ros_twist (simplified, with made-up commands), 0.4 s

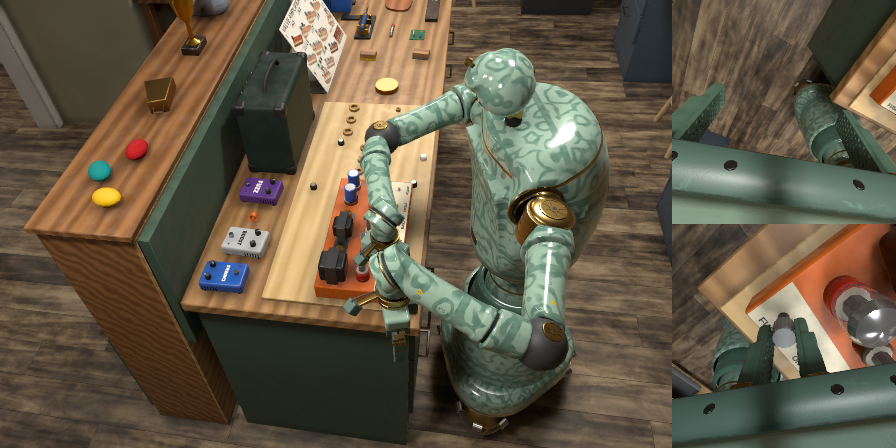R 422 143 908, 0 0 -100, 79 -61 0, 22. L 440 400 1043, 0 0 -100, 0 -100 0, 110. Base. Camera 530 1048 2079, 0 -68 -73, -99 8 -8

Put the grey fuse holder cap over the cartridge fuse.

right_twist: {linear: {x: -0.001, y: 0.005, z: -0.002}, angular: {x: 0.01, y: -0.01, z: 1.50}}
right_gripper: {position: 0.011}
left_twist: {linear: {x: 0.000, y: 0.000, z: 0.000}, angular: {x: 0.00, y: 0.00, z: 0.00}}
left_gripper: {position: 0.110}
cmd_vel: {linear: {x: 0.000, y: 0.000}, angular: {z: 0.000}}
